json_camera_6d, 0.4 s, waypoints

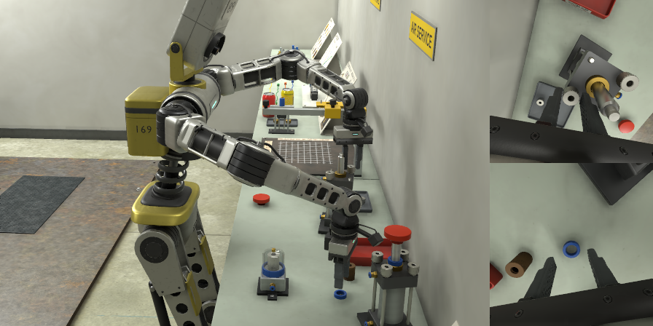R 243 288 1576, 1 94 34, -38 32 -87, 50. L 327 6 1929, 0 94 34, -100 3 -7, 29. Base. Camera 865, 0 -94 -34
{"right": {"position": [0.243, 0.288, 1.576], "rotation": [0.924, 0.127, -0.361, -0.383, 0.320, -0.867], "gripper": 0.050}, "left": {"position": [0.327, 0.006, 1.929], "rotation": [0.075, 0.340, -0.938, -0.997, 0.030, -0.069], "gripper": 0.029}, "base": [0.000, 0.000, 0.000]}

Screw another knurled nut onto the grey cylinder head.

{"right": {"position": [0.243, 0.288, 1.576], "rotation": [0.923, 0.124, -0.364, -0.385, 0.317, -0.867], "gripper": 0.050}, "left": {"position": [0.327, 0.006, 1.929], "rotation": [-0.706, 0.243, -0.666, -0.709, -0.240, 0.663], "gripper": 0.000}, "base": [-0.001, 0.000, 0.000]}
